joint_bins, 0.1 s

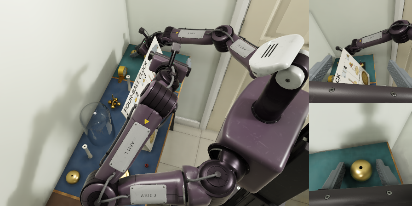R joints 81 31 -112 41 -17 10 -80, 810 -301 15, 72 19 -67, 26 -97 0, 61. L joints 87 43 -42 132 -64 -3 -77, 401 -46 423, 42 -83 -36, -90 -34 -27, 110. Torso joints 679. Base. Camera 84 476 1017, 34 -45 -82, -80 -60 0

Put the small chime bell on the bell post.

128 128 128 127 127 128 128 81 128 128 128 128 128 128 128 255 128 128 128 128
